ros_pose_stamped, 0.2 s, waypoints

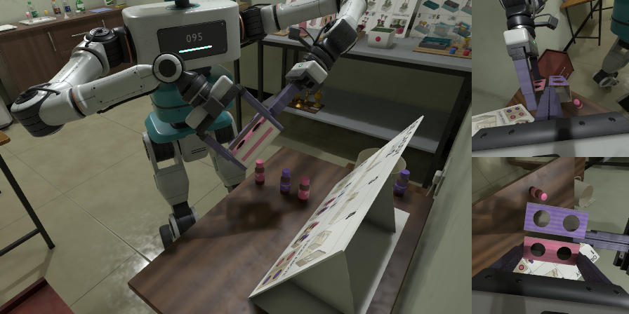R 512 14 194, 44 58 -68, -1 77 64, 111. L 461 54 223, 0 -77 -64, -89 29 -35, 1. Camera 1035 -267 582, -75 32 -58, 42 91 -5
right_pose: {position: {x: 0.5122, y: 0.0140, z: 0.1936}, orientation: {x: 0.073, y: 0.915, z: 0.335, w: 0.214}}
right_gripper: {position: 0.1109}
left_pose: {position: {x: 0.4609, y: 0.0541, z: 0.2226}, orientation: {x: 0.473, y: -0.773, z: 0.362, w: 0.220}}
left_gripper: {position: 0.0008}

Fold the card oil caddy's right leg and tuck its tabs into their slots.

right_pose: {position: {x: 0.5127, y: 0.0134, z: 0.1936}, orientation: {x: 0.073, y: 0.915, z: 0.334, w: 0.215}}
right_gripper: {position: 0.1011}
left_pose: {position: {x: 0.4621, y: 0.0560, z: 0.2206}, orientation: {x: 0.472, y: -0.773, z: 0.363, w: 0.219}}
left_gripper: {position: 0.0000}
